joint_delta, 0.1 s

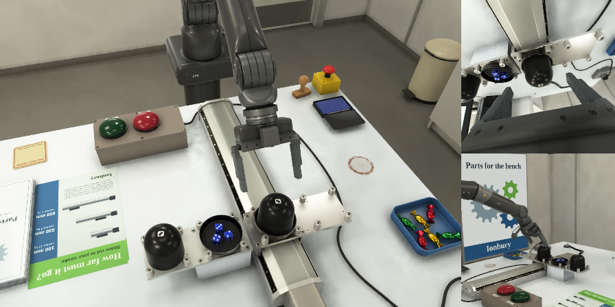R joints 5 40 2 75 3 30 -6, 857 -51 177, 57 0 -82, 0 100 0, 110. Camera 1300 -278 757, -67 21 -72, 30 95 0

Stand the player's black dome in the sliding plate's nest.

R501505501496500499499500
